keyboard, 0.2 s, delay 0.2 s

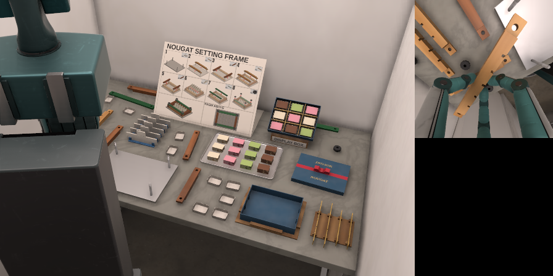R -481 920 1107, 0 100 0, 7 0 -100, 22, tips 0 -25 153, 14 8 149, -14 8 149. Base. Camera 1012, 0 63 78, 100 0 0

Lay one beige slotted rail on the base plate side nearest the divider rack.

> d27 f1 s1 e2 x15
